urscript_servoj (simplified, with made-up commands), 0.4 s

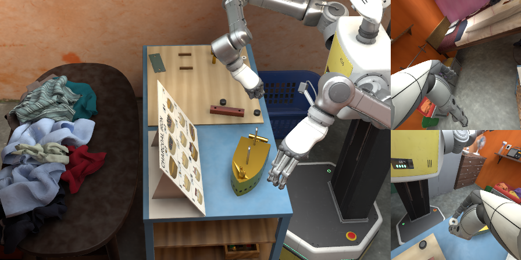R joints 91 42 -71 112 136 -72 -35, 417 11 194, -28 -21 -94, -56 83 -2, 8, tips 16 33 134, 18 65 136, 7 49 67, -11 47 60. L joints 54 117 -25 109 92 -91 57, 460 603 467, 0 0 -100, -77 -64 0, 104, tips 9 10 133, 25 -112 135, 7 -113 135, -11 -113 131. Torso joints 631. Base. Camera 797 1433 1446, -8 -70 -71, -100 8 3
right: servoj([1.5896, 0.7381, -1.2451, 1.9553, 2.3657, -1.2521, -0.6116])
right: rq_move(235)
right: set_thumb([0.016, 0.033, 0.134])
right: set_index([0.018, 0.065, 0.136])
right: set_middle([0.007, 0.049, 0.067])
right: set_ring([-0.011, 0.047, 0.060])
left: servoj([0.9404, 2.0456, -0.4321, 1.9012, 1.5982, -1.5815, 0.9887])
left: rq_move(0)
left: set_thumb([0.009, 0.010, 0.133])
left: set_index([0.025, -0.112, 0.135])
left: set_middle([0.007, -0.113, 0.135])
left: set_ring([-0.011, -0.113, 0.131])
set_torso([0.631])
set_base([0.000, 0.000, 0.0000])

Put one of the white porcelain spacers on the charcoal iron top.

right: servoj([1.6401, 0.5453, -1.2566, 1.7904, 2.3335, -1.2223, -0.5748])
right: rq_move(255)
right: set_thumb([0.017, 0.050, 0.128])
right: set_index([0.020, 0.047, 0.129])
right: set_middle([0.007, 0.048, 0.068])
right: set_ring([-0.011, 0.046, 0.060])
left: servoj([0.9413, 2.0436, -0.4283, 1.8996, 1.5986, -1.5856, 0.9884])
set_base([0.000, 0.000, 0.0003])
